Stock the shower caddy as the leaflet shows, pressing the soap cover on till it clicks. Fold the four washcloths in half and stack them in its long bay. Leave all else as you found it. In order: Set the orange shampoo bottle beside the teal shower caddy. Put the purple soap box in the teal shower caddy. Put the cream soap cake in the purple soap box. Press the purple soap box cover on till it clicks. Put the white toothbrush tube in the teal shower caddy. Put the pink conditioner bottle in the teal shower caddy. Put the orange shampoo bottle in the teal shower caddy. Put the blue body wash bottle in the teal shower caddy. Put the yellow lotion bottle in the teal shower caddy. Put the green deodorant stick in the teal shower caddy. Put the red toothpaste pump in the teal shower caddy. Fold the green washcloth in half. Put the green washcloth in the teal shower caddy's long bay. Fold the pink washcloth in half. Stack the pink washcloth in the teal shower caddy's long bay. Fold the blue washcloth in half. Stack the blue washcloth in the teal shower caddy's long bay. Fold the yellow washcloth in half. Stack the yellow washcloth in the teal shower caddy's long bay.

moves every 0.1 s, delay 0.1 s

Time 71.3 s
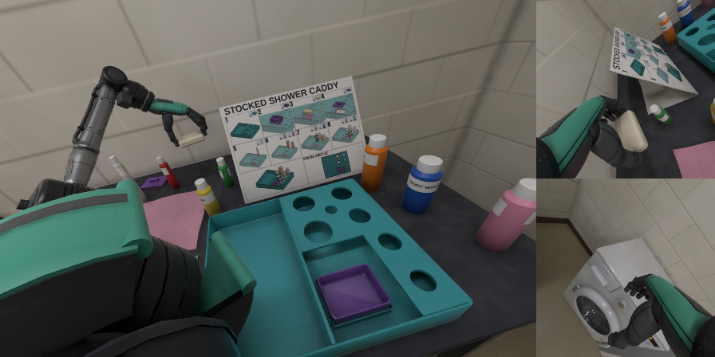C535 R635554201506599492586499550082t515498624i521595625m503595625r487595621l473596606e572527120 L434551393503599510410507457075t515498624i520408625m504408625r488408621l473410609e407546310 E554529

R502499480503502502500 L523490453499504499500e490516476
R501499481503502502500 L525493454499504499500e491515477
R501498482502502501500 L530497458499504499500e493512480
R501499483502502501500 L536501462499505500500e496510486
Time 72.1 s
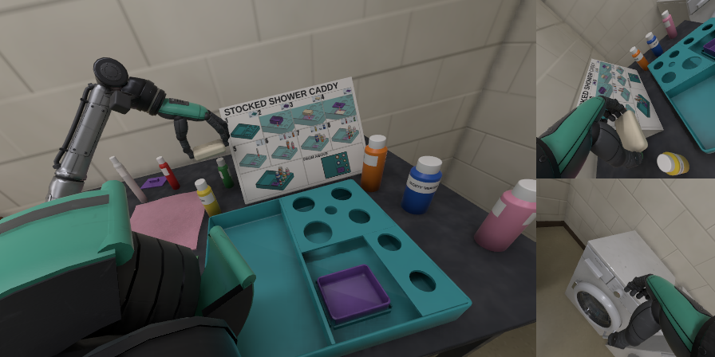C535 R636554187501600499589499546082t515498624i521595625m503595625r487595621l473596606e558521114 L462549363503599510406507467075t516498624i520408625m504408625r488408621l473410609e402554298 E554529

R501499489501501501500 L551504480499505499500
R501499491501501501500 L550504480499504499500e505496513
L549505480499504499500e506496515
R500500498 L547507480500504499500e506494515
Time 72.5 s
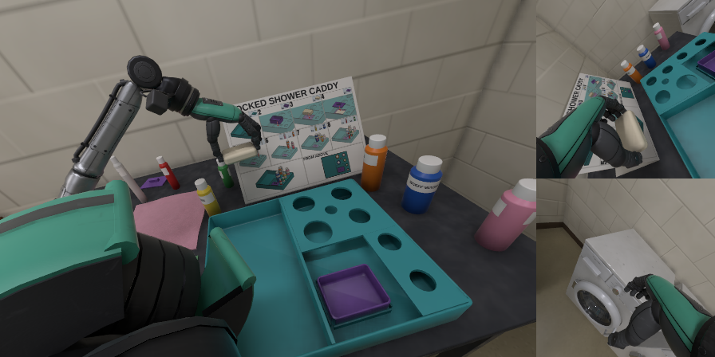C535 R636553183500600500589500545082t515498624i521595625m503595625r487595621l473596606e555521114 L483551354504600509404507473075t516498624i520408625m504408625r488408621l473410609e404552303 E554529

L545509481500504500500e507491516
L543510483500504500500e510491519
L540508486500504499500
L534510488500503499500t499480500i500511501r500504501
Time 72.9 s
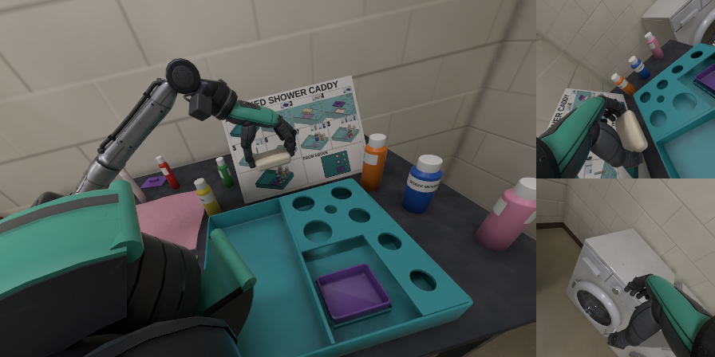C535 R637553183500600500589500545082t515498624i521595625m503595625r487595621l473596606e555521114 L501555347504600509403506479075t516498624i520408625m504408625r488408621l473410609e407548311 E554529

L528509490500502499500
L523507492500502499500
L513504495
L504501498
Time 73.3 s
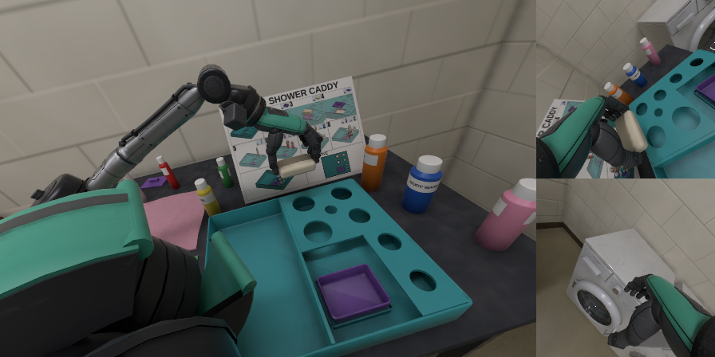C535 R636554183500600500589500545082t515498624i521595625m503595625r487595621l473596606e555521113 L511558344505600508402507481075t515498625i521408626m504408625r488408622l473410609e410544315 E554529

hold
Lr500503500
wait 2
R500500501
hold
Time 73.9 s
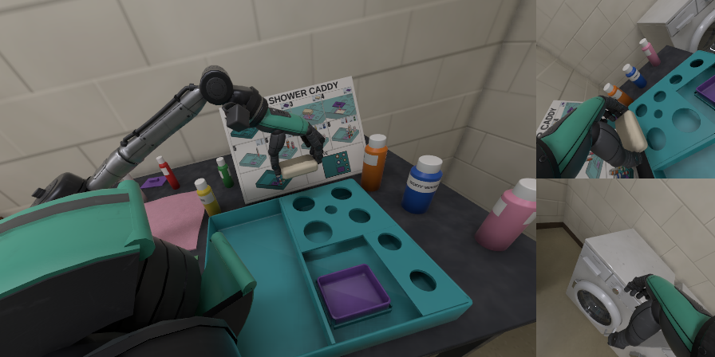C535 R636553183500600500589500545082t515498624i521595625m503595625r487595621l473596606e555521114 L511558344506599508402507481075t515498625i521408626m504408625r488408622l473410609e410545315 E554529

hold
R500500500
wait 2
L501499500
L503499500 B499501501
L505500500 B497502502
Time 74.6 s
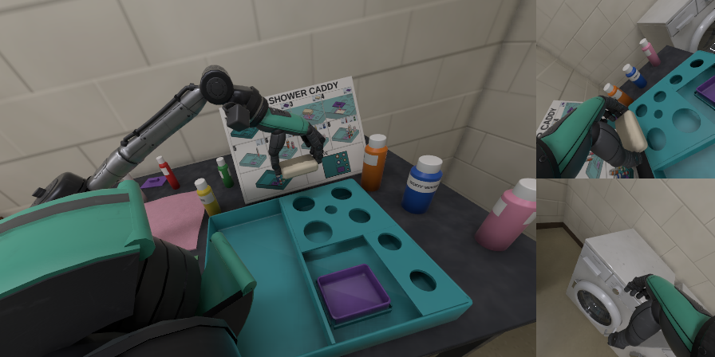C535 R636554183500600500589500545082t515498624i521595625m503595625r487595621l473596606e555521114 L512558344506599508402507481075t515498625i521408626m504408625r488408622l473410609e410544316 E554529

L506500501 B495502502
L508499501500501500500 B494503503
L511499500 B493504504
L514500500500501500500 B492504504
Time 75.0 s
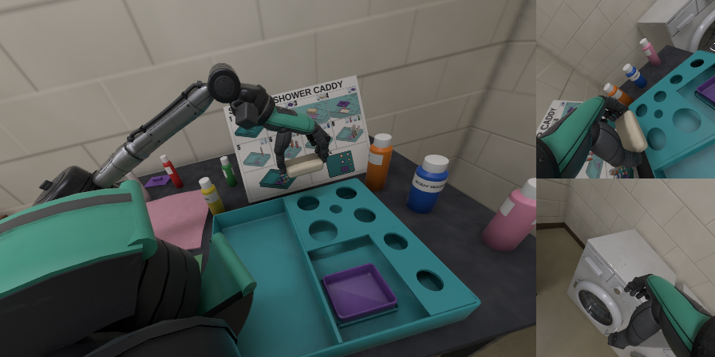C535 R636554183500600500589500545082t515498624i521595625m503595625r487595621l473596606e555521114 L515558345505600508402507482075t515498625i521408626m504408625r488408622l473410609e413543319 E554529

L515500501500501500500 B490504505
L517499501500501500500 B489505506
L518498500500501499500 B488506506
L520499500500502499500 B487506506
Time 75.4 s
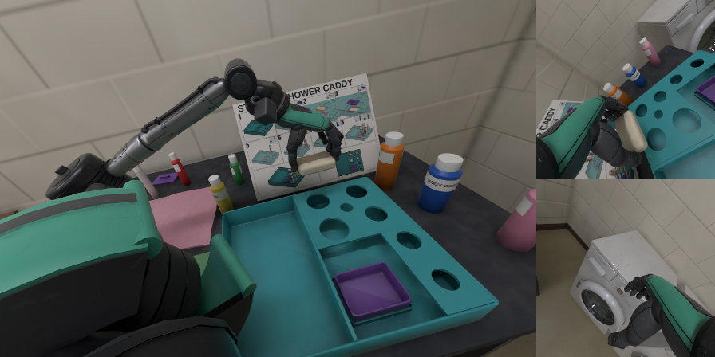C535 R636554183500600500589500545082t515498624i521595625m503595625r487595621l473596606e555521114 L523558345506600508402507484075t515498625i521408626m504408625r488408622l473410609e418540324 E554529

L521500501 B486507507
L522499501500501500500 B485507508
L522499501500501500500 B485507508
L523499500501502500500 B485507508
